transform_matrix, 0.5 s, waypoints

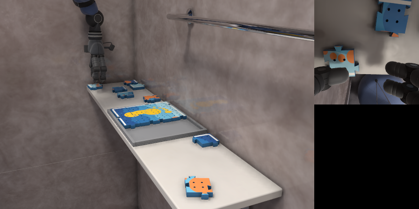R 659 276 52, -5 -7 -100, 1 -100 7, 52, tips 0 -38 162, 15 37 163, -15 37 163. Base. Camera 393 -1073 403, 36 87 -33, 92 -38 0
matrix: 0.999 0.005 -0.046 0.659 0.002 -0.997 -0.075 0.276 -0.046 0.075 -0.996 0.052; gripper: 0.052; thumb: 0.000 -0.038 0.162; index: 0.015 0.037 0.163; middle: -0.015 0.037 0.163
base: 0.000 0.000 0.000

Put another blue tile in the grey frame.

matrix: 0.729 0.677 0.100 0.658 0.681 -0.732 -0.005 0.290 0.070 0.072 -0.995 0.049
